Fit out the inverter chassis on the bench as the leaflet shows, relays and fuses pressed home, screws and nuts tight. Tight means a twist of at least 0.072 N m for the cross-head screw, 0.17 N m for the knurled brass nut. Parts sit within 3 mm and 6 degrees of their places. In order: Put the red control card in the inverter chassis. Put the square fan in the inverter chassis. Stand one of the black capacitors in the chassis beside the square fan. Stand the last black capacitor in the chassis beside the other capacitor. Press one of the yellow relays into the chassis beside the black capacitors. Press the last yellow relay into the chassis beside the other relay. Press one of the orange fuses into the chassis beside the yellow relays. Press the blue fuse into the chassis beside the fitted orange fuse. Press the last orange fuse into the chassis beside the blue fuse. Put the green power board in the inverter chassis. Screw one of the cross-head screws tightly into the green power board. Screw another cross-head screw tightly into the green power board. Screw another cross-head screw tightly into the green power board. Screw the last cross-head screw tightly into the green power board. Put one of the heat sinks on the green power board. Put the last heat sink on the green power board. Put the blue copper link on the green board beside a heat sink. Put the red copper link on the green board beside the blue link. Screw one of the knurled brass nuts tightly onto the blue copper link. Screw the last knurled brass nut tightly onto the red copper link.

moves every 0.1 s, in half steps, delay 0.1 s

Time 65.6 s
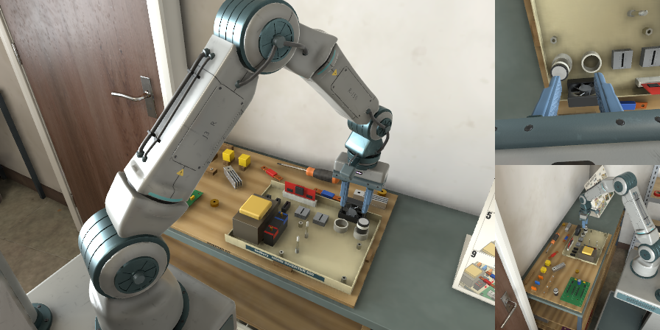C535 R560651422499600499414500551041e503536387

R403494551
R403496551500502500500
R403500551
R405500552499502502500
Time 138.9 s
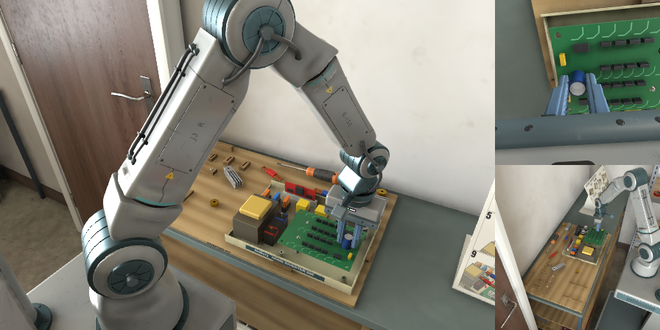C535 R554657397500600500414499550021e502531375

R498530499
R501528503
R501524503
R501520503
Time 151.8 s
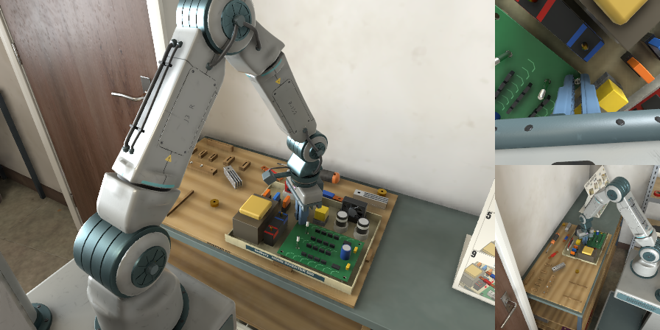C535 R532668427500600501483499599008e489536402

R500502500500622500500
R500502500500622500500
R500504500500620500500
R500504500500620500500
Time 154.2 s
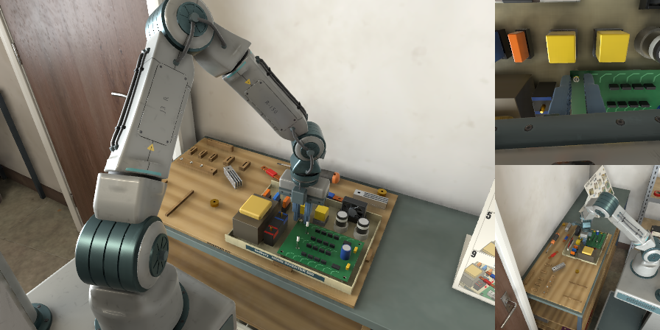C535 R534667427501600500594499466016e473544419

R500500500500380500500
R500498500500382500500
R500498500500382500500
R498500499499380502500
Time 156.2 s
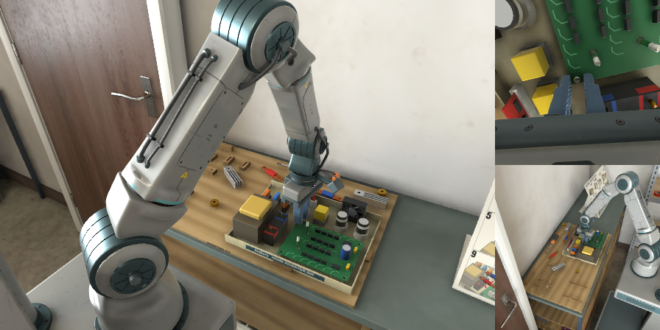C535 R533666426500600500454500411016e506536382

R498502499500380500500
R500504500500380500500
R500506500500382500500
R500508500500382500500
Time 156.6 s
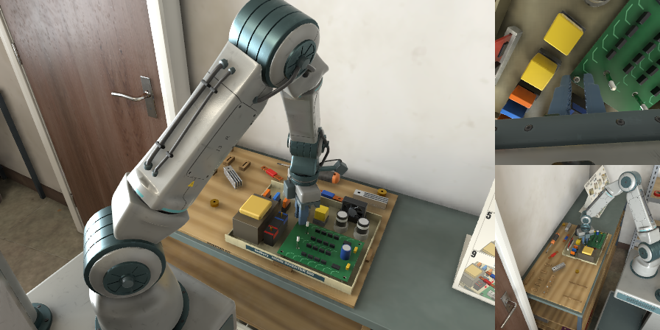C535 R533667427501600499531499405016e511538377

R501506498500408500500
R500502500500454500500
hold
hold
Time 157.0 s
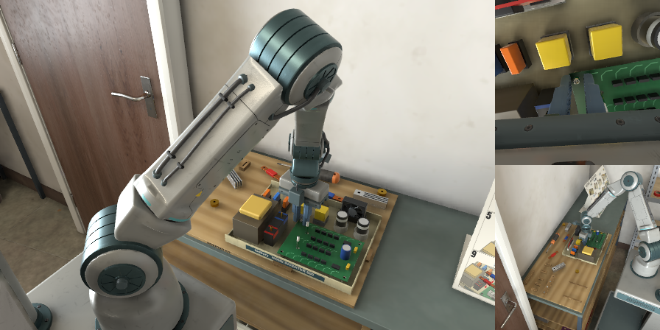C535 R534668427501600500582499442016e517542372

hold
R501500498500502500484
hold
R500500500
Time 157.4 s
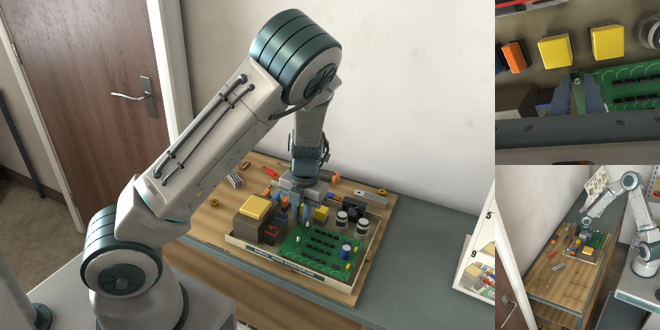C535 R533668427501600500582499442008e517542372

hold
R500500500500526500500
R500500500500574500500
R501500498500608500500
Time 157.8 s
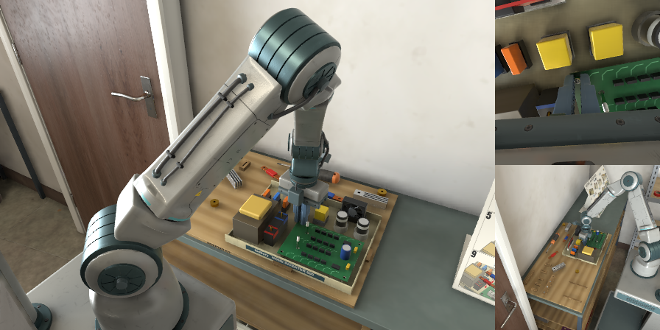C535 R533668427501600500577499436007e516541373

R503500499500618500500
R503500499500618500500
R501500498500620500500
R501500498500620500500
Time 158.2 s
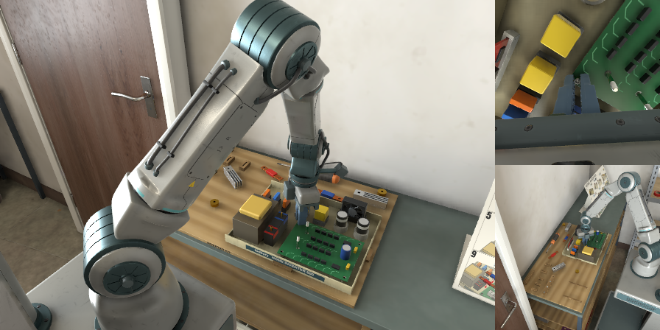C535 R533668427500600500504500400007e510538379

R501500498498620499500
R501500498498620499500
R501500498498618499500
R501500498500618500500
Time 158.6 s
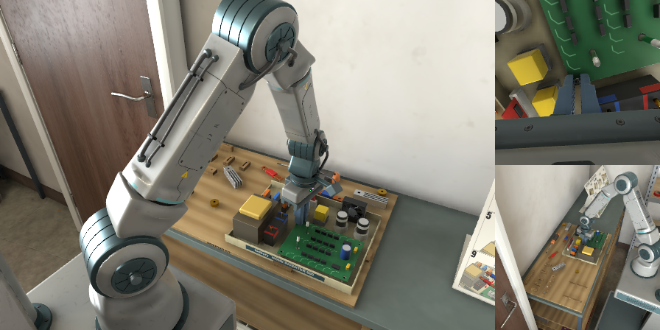C535 R533668427500600500424500435007e504536386

R501500498500620500500
R499502497500620500500
R499502497500618500500
R499502497499618502500
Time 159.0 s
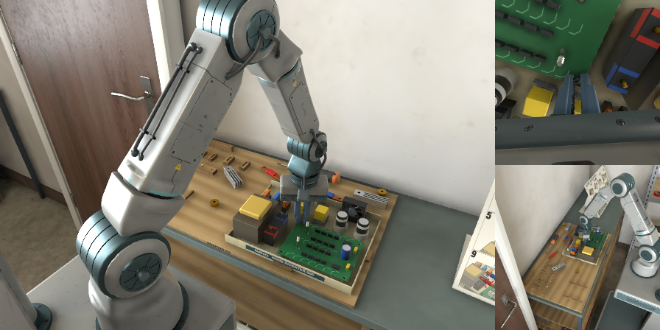C535 R532668427500600501402500518007e498536393

R499500497499620502500
R499500497499620502500e464506539
R498502499498618499500
R498502499498618499500
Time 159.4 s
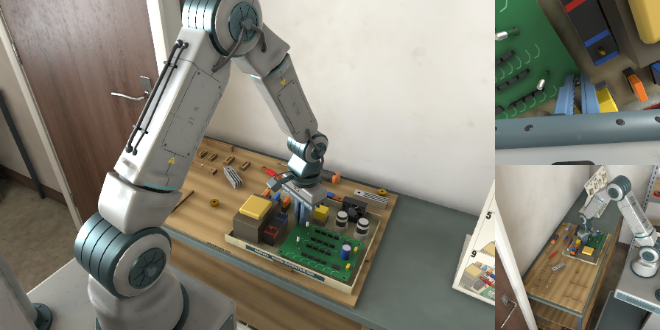C535 R532668427500600501453499588007e491536400

R498502499500620500500
R498500499500620500500
R498500499500618500500
R498500499500618500500
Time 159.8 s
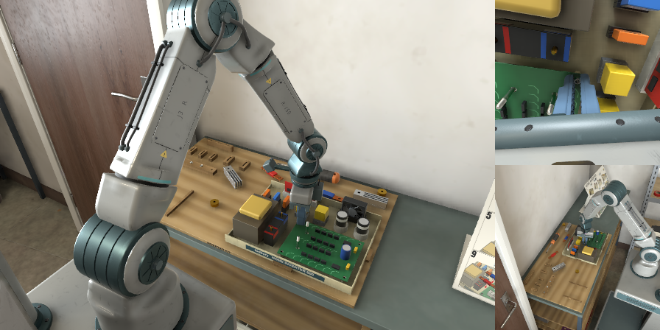C535 R533668428501600500539500592007e484538408

R498500499500620500500
R498500499500620500500
R498500499500618500500
R500500500500618500500
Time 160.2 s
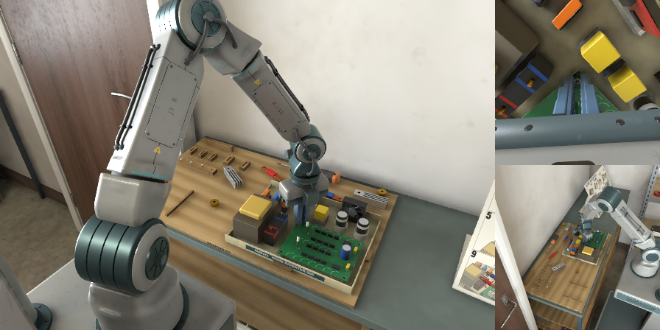C535 R533668427500600500599500517007e476543417

R500500500500620500500
R500500500500620500500
R500500500500618500500
R500500500498592499500
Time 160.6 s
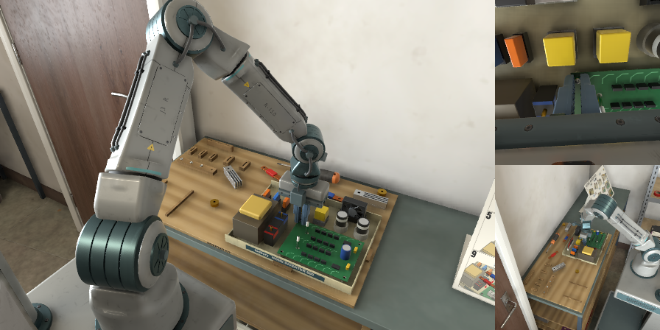C535 R533668427500600500582500442007e471547422

R500500500498546499500
hold
hold
R500500500501498498514
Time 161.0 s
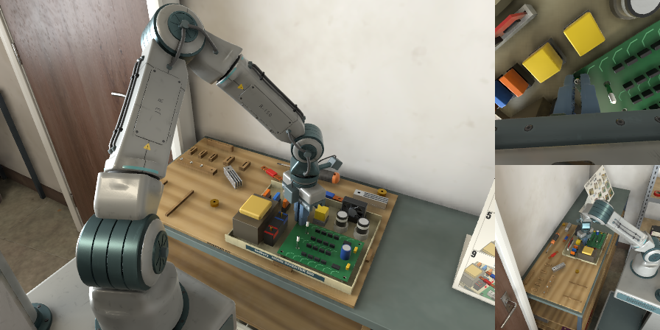C535 R533668427500600499551499414007e467550426

R500500500501500498509
R500500500500500500500
hold
R501498498500492500500
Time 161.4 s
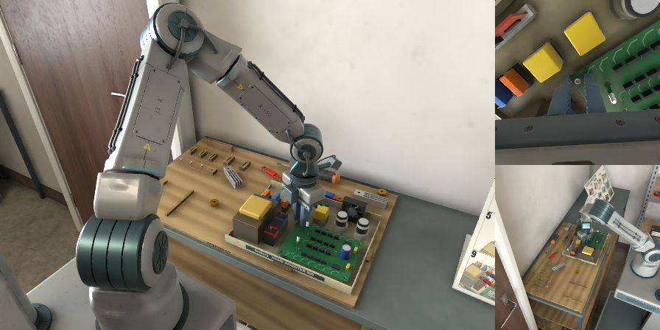C535 R533668427501600500551499414016e467550426

R501492498500450500500
R500488500500406500500
R502492501500384500500
R500498500500380500500
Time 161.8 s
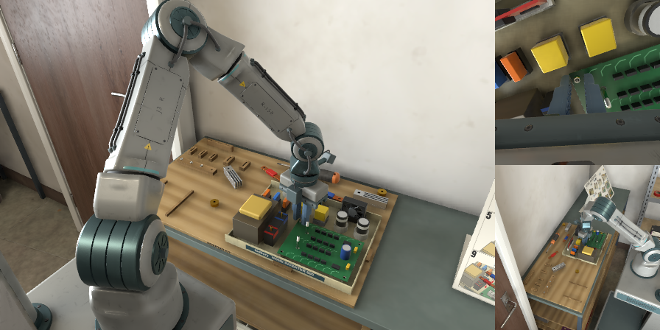C535 R533667427501600500578499437016e469546422

R500500500499380502500
R500498500499382502500
R502498501500382500500
R500500500500380500500
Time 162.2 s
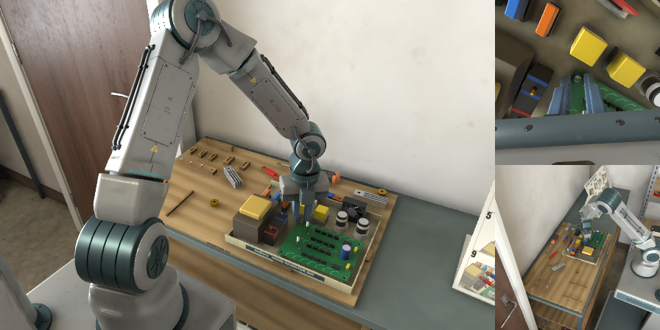C535 R533666428500600500598500521016e476541415

R500500500500380500500
R500500500500382500500
R498500499500382500500
R498498499499380502500
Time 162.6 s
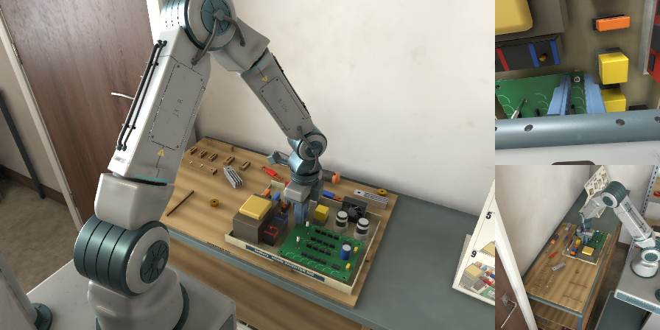C535 R533666428501600500545499590016e483537407

R500498500499380502500
R502500501500382500500
R500500500500382500500
R500500500500380500500
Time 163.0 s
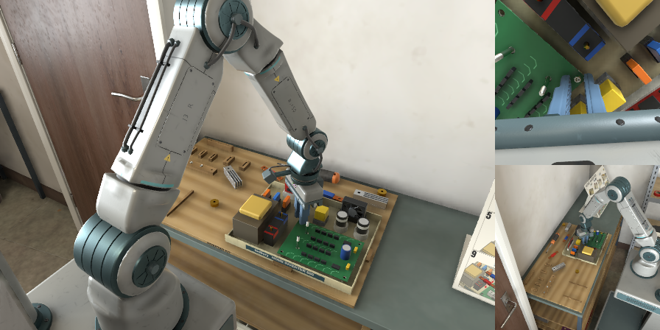C535 R532666427500600500458500591016e490535400

R500500500500380500500e525498475
R500500500499382502500
R497500501499382502500
R498500499500382500500
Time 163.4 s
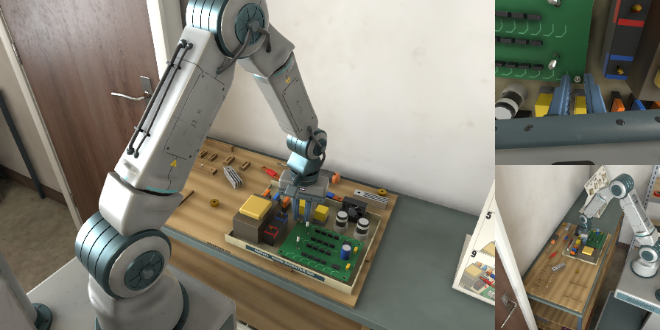C535 R532666427500600500403500524016e495535394

R501500498500380500500
R500500500500380500500
R500500500500382500500
R500500500500382500500
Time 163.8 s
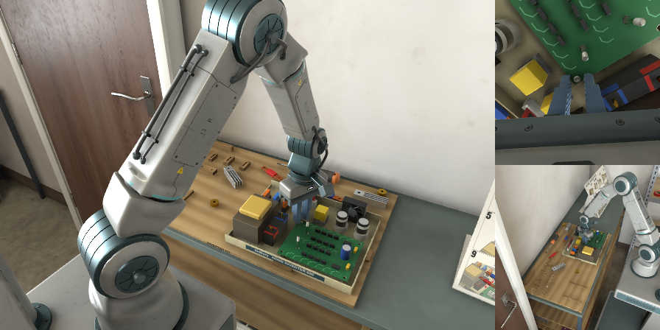C535 R533666427500600499421500439016e502535387

R502500501500382500500
R502500501500382500500
R500504500500380500500
R498506499500380500500
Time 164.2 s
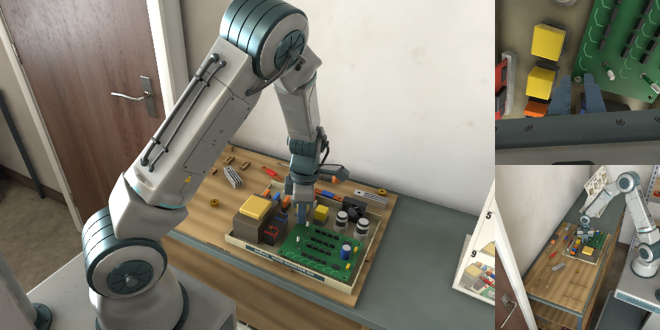C535 R533666427500600499497499400016e508537380

R498508499500382500500
R501510498500390500500
R501506498499430502500
R500502500
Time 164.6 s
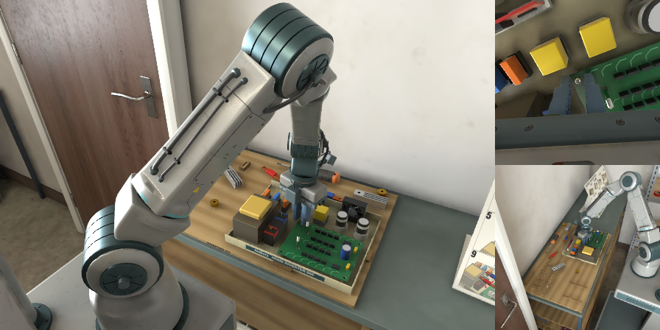C535 R533668427501600500575499434016e515541374

hold
R498500499500500500500
R500500500
R500500500500500500484
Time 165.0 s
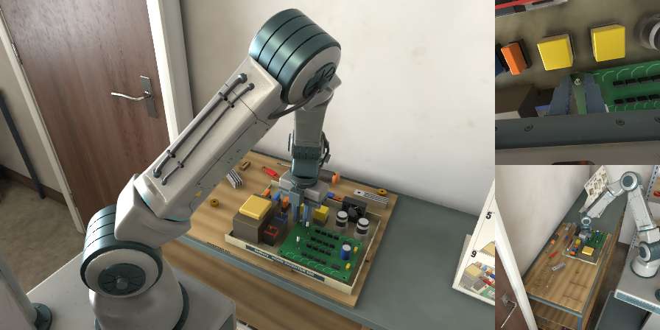C535 R533668427500600499582499442016e517542373

hold
hold
hold
R500500500500508500500
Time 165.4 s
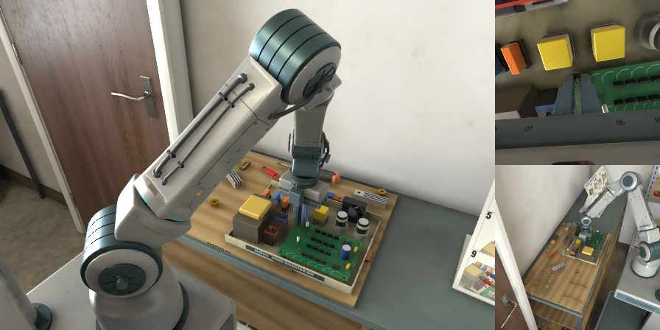C535 R533668427500600499582499442008e517542373

R500500500500550500500
R500500500500596500500
R500500500501616498500
R500500500501618498500
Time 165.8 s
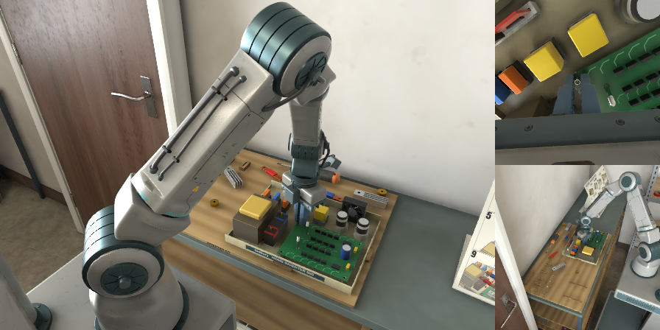C535 R533668427500600500546500411008e514540376

R500500500500618500500
R500500500500620500500
R500500500500620500500
R500500500500618500500
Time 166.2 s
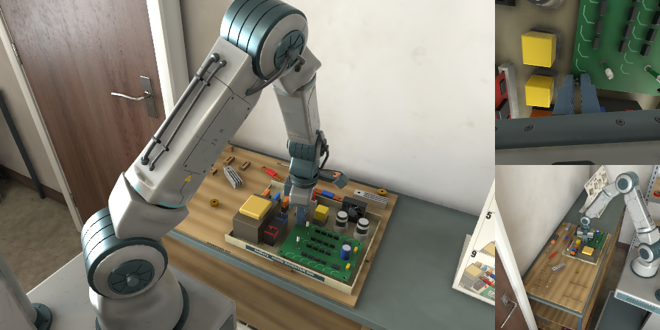C535 R533668427500600500460500408008e507537383

R500500500500618500500
R500500500500620500500e465496538
R500500500499620502500
R498498499499618502500
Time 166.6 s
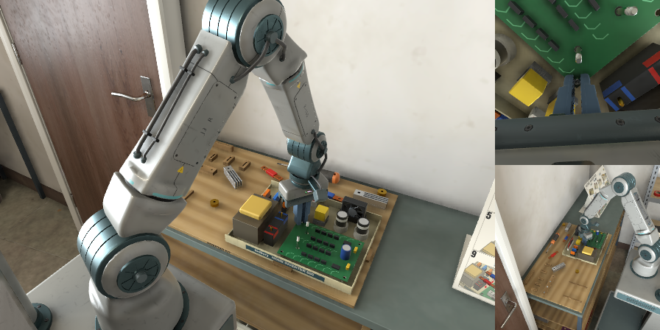C535 R533668427500600500401500485008e499536392

R498498499500618500500
R498498499500618500500
R498498499500620500500
R498498499500620500500
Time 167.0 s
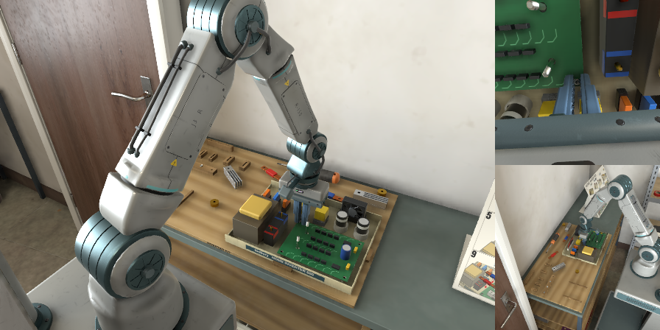C535 R532668427500600501419500559008e494536397

R498498499500618500500
R498498499500618500500
R498498499499618502500
R498498499500618500500
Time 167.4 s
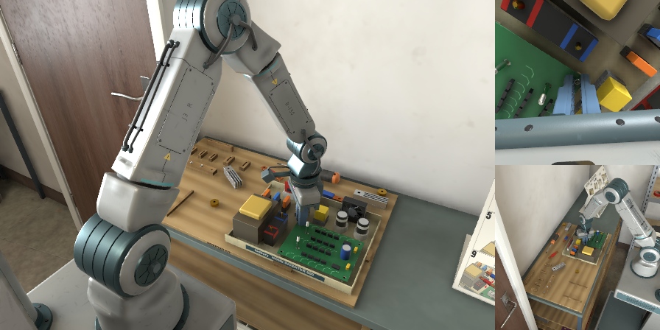C535 R532668427501600500495500600008e488537403

R498498499500620500500
R498498499500620500500
R498498499500618500500
R498498499500618500500
